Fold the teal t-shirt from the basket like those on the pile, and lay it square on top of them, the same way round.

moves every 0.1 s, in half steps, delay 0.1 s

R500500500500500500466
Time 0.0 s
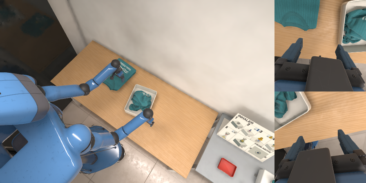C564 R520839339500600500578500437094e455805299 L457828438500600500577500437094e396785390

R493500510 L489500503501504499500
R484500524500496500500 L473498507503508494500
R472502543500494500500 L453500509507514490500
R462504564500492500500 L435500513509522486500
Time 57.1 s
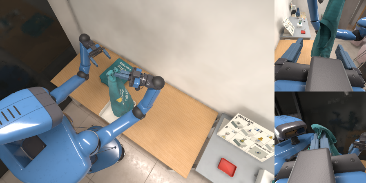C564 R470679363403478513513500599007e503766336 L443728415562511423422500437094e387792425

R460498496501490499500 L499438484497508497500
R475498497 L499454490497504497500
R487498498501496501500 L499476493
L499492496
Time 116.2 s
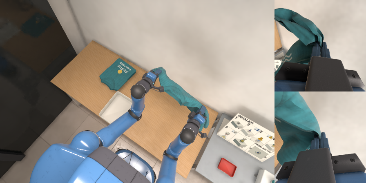C564 R598730332559528576538408504006e554788267 L535707382556538573523408530007e495764332

R477570513524516517500 L522500497495504503500
R479566515523514516500 L522500497495504503500
R481562518525516515500 L522502500495504503500
R480560521525516515500 L522502500496504505500
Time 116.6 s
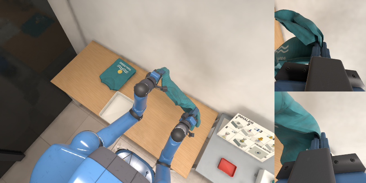C564 R593746336565522573549415483006e543799254 L540707381558542570527409533007e497762332

R478558520525516515500 L523502499496504505500
R475554520525516515500 L523504499495502503500
R475552520525516515500 L523504499493502505500
R478552520525516515500 L523504501493504505500
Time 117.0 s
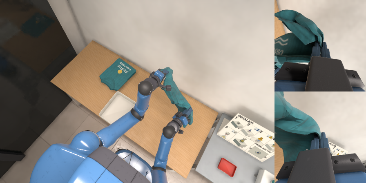C564 R588758341571516568554426461006e536804245 L545708381557547567531412536007e500759331

R478550520525516515500 L522504500495504503500
R478550520525516515500 L522504497495502503500
R478548520525516515500 L524504496495502503500
R475546520525516515500 L525504497496504505500
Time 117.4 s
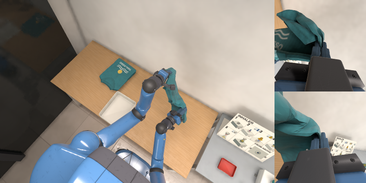C564 R584770345578512562556441442006e532806242 L550710381557552564534414539007e502757331

R473542521525516515500 L522504497496504505500
R473540521525518515500 L519504496493502505500
R474538518522522511500 L519504496493502505500
R474536518521524505500 L520504498493504505500
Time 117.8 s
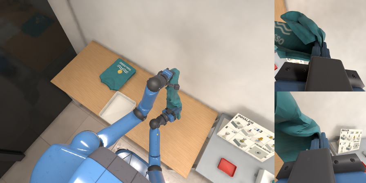C564 R578779350584510553552459425006e529805245 L555711381556556560538417541007e504754330

R474534518519524504500 L520504498495506506500
R472534519519524504500 L519506496495504506500
R470532520521526505500 L519506496493504505500
R469532519522526504500 L519506496493504505500
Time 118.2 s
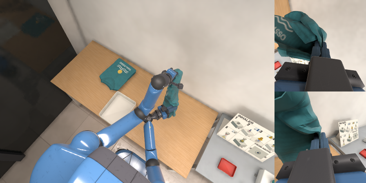C564 R572787354593505537537473411006e525801253 L560712380556562556544421543007e506751330

R469530519521526502500 L518508495495504506500
R468530520519524504500 L519508492495504506500
R466528521521524505500 L520506491495504506500
R466524518521524505500 L520506491495504503500
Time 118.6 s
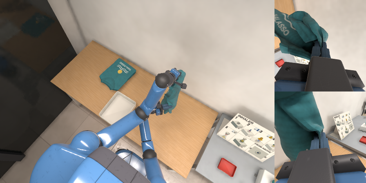C564 R565794359598503519519488403006e521792267 L564714379554567551548425546007e508749329

R471518515515520504500 L515504494495504503500
R478514510509514503500 L511502498
R491506504507508503500 L505500497
hold
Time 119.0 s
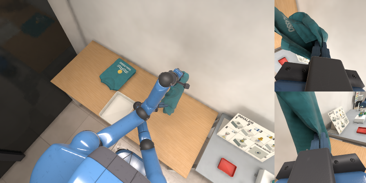C564 R560798362600503506506499400006e516778281 L568715378554569548551428546007e509747328

R501500497
hold
hold
R500500500498500501517
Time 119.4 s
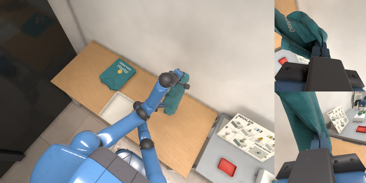C564 R560798362600504505505500400006e515776283 L568715378554569548551428546007e509747328

hold
R500500500500500500500
hold
hold
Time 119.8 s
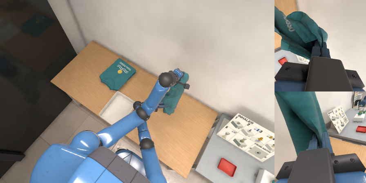C564 R560798362600504505505500400021e516776282 L568716378554569548551428546007e509747328

hold
hold
hold
hold
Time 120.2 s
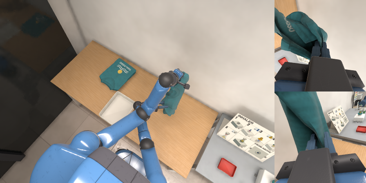C564 R560798362600504505505500400023e516776283 L568715378554569548551428546007e509747328

hold
hold
hold
hold
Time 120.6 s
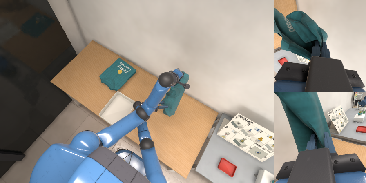C564 R560798362600504505505500400023e516776283 L568716378554569548551428546007e509747328

hold
hold
hold
hold
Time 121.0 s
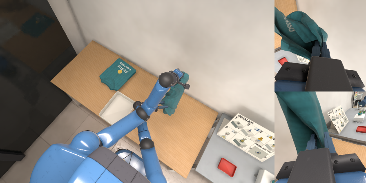C564 R560798362600504505505500400023e516776283 L568715378554569548551428546007e509747328

hold
hold
hold
hold
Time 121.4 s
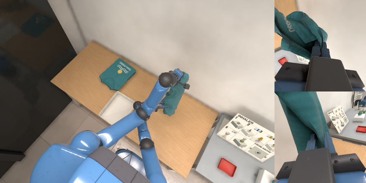C564 R560798362600504505505500400023e516776283 L568716378554569548551428546007e509747328

hold
hold
hold
hold
hold
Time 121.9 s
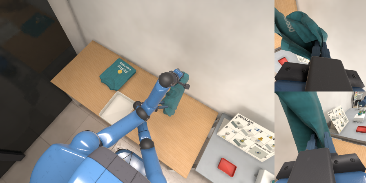C564 R560798362600504505505500400023e516776283 L568716378554569548551428546007e509747328

hold
hold
hold
R487498499
R478498500
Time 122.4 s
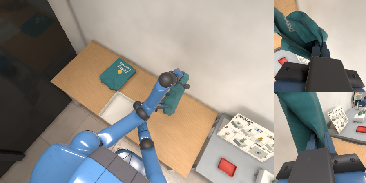C564 R560798362600504505505500400023e516776283 L568716378554569548551428546007e509747328

R483498500
hold
hold
hold
hold
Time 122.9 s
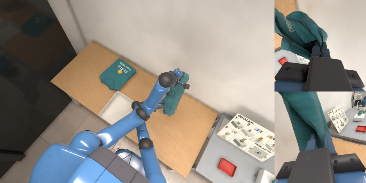C564 R557798362600504505505500400023e514775283 L568715378554569548551428546007e509747328

hold
hold
hold
hold
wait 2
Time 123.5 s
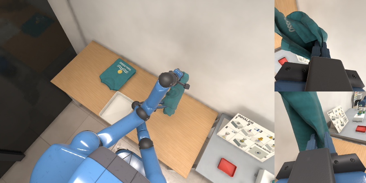C564 R557798362600504505505500400023e514775283 L568716378554569548551428546007e509747328

hold
hold
hold
hold
hold
hold
R500498500500500500476
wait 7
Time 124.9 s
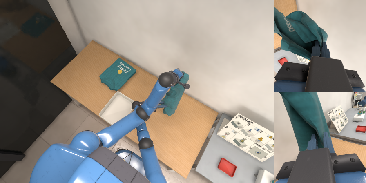C564 R557798362600504505505500400012e514775283 L568716378554569548551428546007e509747328

hold
hold
hold
hold
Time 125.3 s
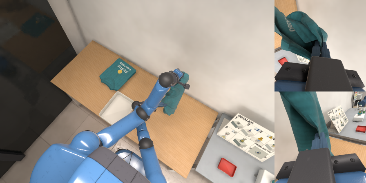C564 R557798362600504505505500400002e514775283 L568716378554569548551428546007e509747328

hold
hold
hold
R505494494497496499500 L496498501
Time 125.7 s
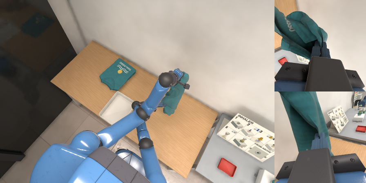C564 R557798362600504505505500400002e514775283 L568715378554569548551428546007e509747328

R511486488492490498500 L492496503502498499500
R520478479489484498500 L488494504503498498500
R526472475486482497500 L487494502505498497500
R527470472485480496500 L484492501504496495500
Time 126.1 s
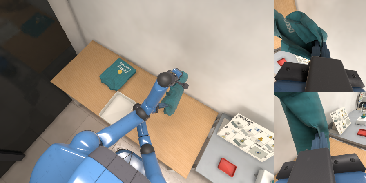C564 R560794359599505514514493401002e516785275 L566715379554568550550426546007e508747329

R528472474485478496500 L482492502504496495500
R526474475483478497500 L482492505504496495500
R525476476483480497500 L482492505505496497500
R526474475483480497500 L482492505505496497500
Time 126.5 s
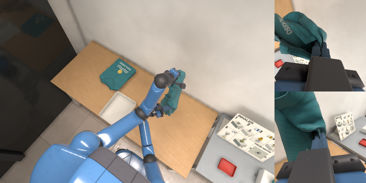C564 R566788354595506529530481407002e521797260 L562713380555564554546423545007e507750329

R526474475483480497500 L483494504502496496500
R520480479488484496500 L487494502502496496500
R514486485492488498500 L490494500503498498500
R507492493
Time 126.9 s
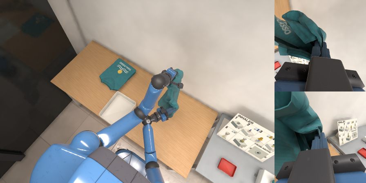C564 R571784349591508541541470414002e525803249 L559712381555561557542421544007e506751330

L497498502
hold
hold
hold
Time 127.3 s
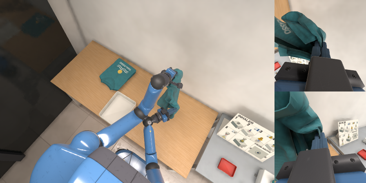C564 R571783348590509542543469415002e526803248 L559712381555561557542421544007e505752330

hold
hold
L501498497
R499498498
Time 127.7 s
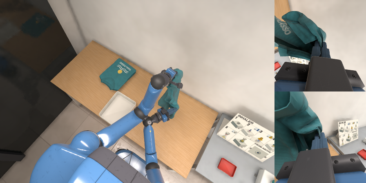C564 R572783348590509542543469415002e525803248 L559712381555561557542421543007e505751330

hold
hold
hold
hold
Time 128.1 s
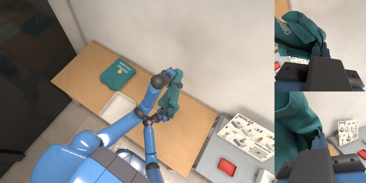C564 R571783348590509542543469415002e525803248 L559712381555561557542421544007e506751330

hold
hold
hold
hold
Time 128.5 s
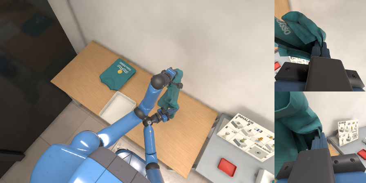C564 R571783348590509542543469415002e525803248 L559712381555561557542421543007e506751330

hold
hold
hold
hold
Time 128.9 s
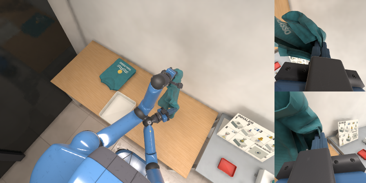C564 R571783348590509542543469415002e525803248 L559712381555561557542421543007e506751330

hold
hold
hold
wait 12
R507496495495496496500 L494498499502500499500
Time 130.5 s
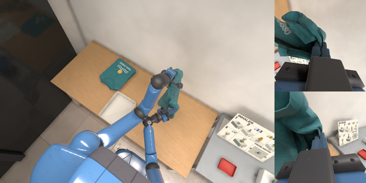C564 R571783348590509542543469415002e525803248 L559712381555561557542421543007e506751330

R513490494488492494500 L491496501502498496500
R521480488484488491500 L486494500502498496500
R525474483480484489500 L483492500505498497500
R525470483478484489500 L480492499507498495500
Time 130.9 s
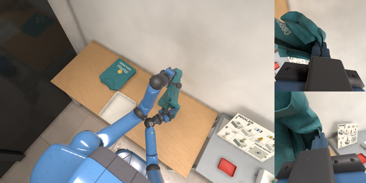C564 R574781347588508546546461420002e527805245 L557712382556559558541419543007e505752330

R525466483478484489500 L478492500504498495500
R525462483479484488500 L477490501504496495500
R523460484479484488500 L477492501505496497500
R524458486477484487500 L477492501505498497500
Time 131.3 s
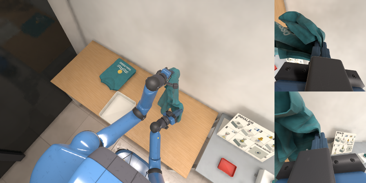C564 R580774343582510556551445434002e530806240 L552710382556555562537416541007e503755331

R524456486477484487500 L480492502505498497500
R521452485478484489500 L481494501505498494500
R520452484478484489500 L480494499505496494500
R519450485479484488500 L477494499505496497500
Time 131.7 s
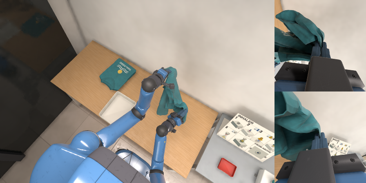C564 R585764340576513564553430451002e532806240 L548709382557550565533414538007e501757332

R519450485478484489500 L477494499505498497500
R520448486477484487500 L476496500504498495500
R519446489477484487500 L476496500505498494500
R519444492478484489500 L476496500507498495500
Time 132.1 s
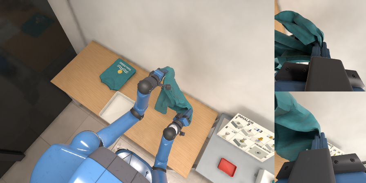C564 R589753337569518570551419471002e537804246 L543708382557546568530411535007e499759332

R520442491478484489500 L476498500505496497500
R520440491478484486500 L476498500504496495500
R518438490480486485500 L477496499505496497500
R515432490479488483500 L477496499505496497500
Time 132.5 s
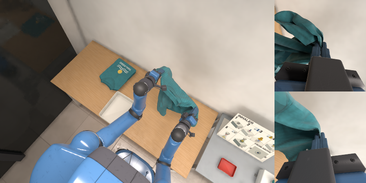C564 R594741335562524575545411491002e545798257 L537707382557541571526409533007e496762333

R512426489479488483500 L474498498505496497500
R512424489480486485500 L474498498505496497500
R512424492480486485500 L474498498503494498500
R510422490480488485500 L476498497502494496500
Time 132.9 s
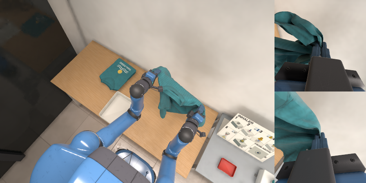C564 R597725333558529577534406510002e555786270 L532707382556537574523407530007e494764333

R508424490481490484500 L479498498505496497500
R506438491487490487500 L482498498503498498500
R505456494490492492500 L484498499502498499500
R505476497494498495500 L492498498502498499500
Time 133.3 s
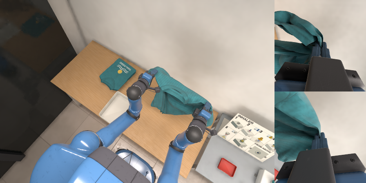C564 R599710331554533577522406525002e564770280 L528707382554535576520406528007e492766333

hold
hold
R499500498
hold
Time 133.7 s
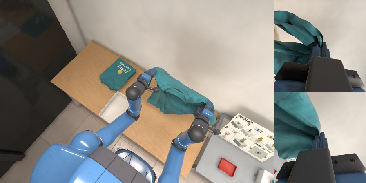C564 R599707331554534577519406528002e565766282 L527707382554534577519406528007e492767333

hold
hold
hold
hold
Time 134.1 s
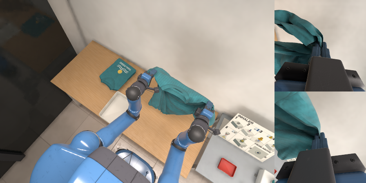C564 R599707331554534577519406528002e565767282 L527707382554534577519406528007e492767333

hold
hold
hold
hold
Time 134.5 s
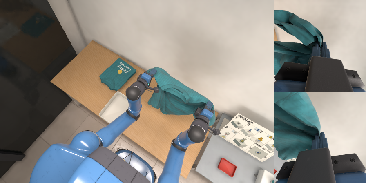C564 R599707331554534577519406528002e565767282 L527707382554534577519406528007e492767333

hold
hold
hold
hold
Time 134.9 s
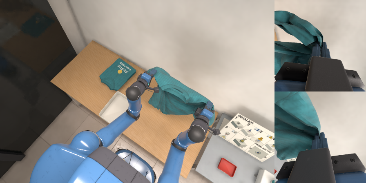C564 R599707331554534577519406528002e565767282 L527707382554534577519406528007e492767333

hold
hold
hold
hold
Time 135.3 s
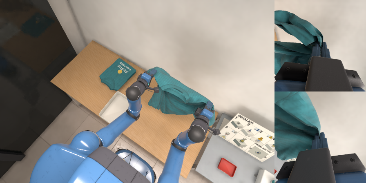C564 R599707331554534577519406528002e565767282 L527707382554534577519406528007e492767333

hold
hold
hold
hold
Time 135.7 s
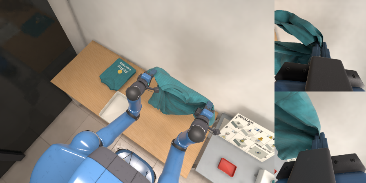C564 R599707331554534577519406528002e565767282 L527707382554534577519406528007e492767333

hold
hold
hold
hold
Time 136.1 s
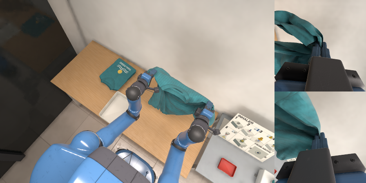C564 R599707331554534577519406528002e565767282 L527707382554534577519406528007e492767333

hold
hold
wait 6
R499500506498500501500 L500518500499500498500
R496502512497500502500 L500540500497498495500
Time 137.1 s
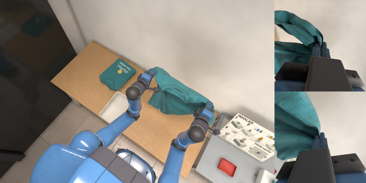C564 R599707331554534577519406528002e565767282 L527707382554534577519406528007e492767333

R493502522495502503500 L504564499495496493500
R490502528495502503500 L511582498494496492500
R490504531495502503500 L515590494494496492500
R490506531493504505500 L519590492496496491500
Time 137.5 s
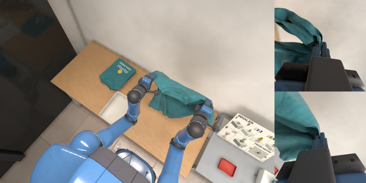C564 R598708335554538575522407531002e563765284 L528720382554534577515406532007e487779326

R490508531495504506500 L520588491496496491500
R490508531495504506500 L520588491493498490500
R488508532493504505500 L522586490493498490500
R487508533493502505500 L525584487496496491500
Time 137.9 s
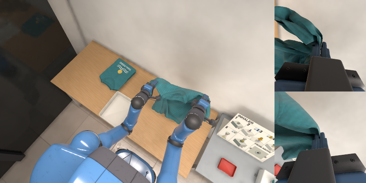C564 R596710343554544572527410534002e559762287 L533740380554534577507407536007e478793312

R487508533492504506500 L530584487496496491500
R487510533492504506500 L535582488496496491500
R487510533493504507500 L539578486497498492500
R487510533493504507500 L544574482497498492500
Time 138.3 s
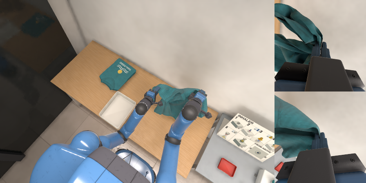C564 R594711350555549568531413538002e555759290 L538757378554533577501408539007e470802300

R487512533492504506500 L547572480497496492500
R487516533492504506500 L553572478497498492500
R485514532495504506500 L555568477497498492500
R484512530495504506500 L552562476497498492500
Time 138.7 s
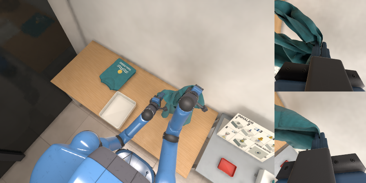C564 R591715358554557562537418543002e551756293 L550775374554532578494409541007e466805292

R488510525493504505500 L544548479497498492500
R490506517 L531532486
R493502507498500501500 L516516491499500498500
hold
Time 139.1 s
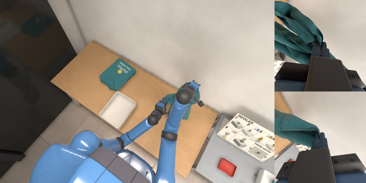C564 R588717364554561558541421545002e549753295 L560787370555531578489410543007e466806289

hold
L499498498
hold
hold
